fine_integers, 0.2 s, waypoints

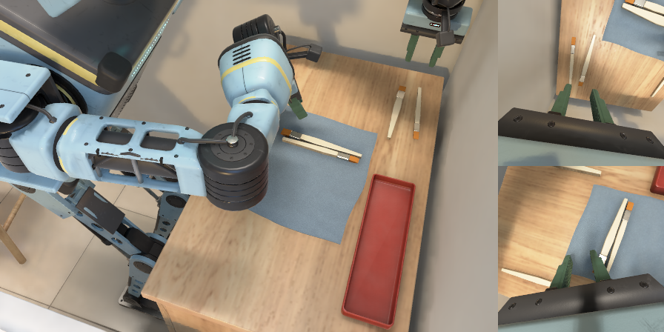R 439 104 55, 41 18 -90, 43 -90 2, 34. L 663 198 163, 1 14 -99, -100 8 0, 36. Base. Camera 537 -609 771, -17 58 -79, 96 27 -1
43937,10370,5464,-29058,-6645,-6843,3386,66315,19823,16256,-20533,22356,1474,3587,0,0,0

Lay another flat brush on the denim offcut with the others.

43291,11260,5668,-28343,-8460,-6558,3577,66314,19807,16293,-20509,22368,1470,3587,0,-5,0
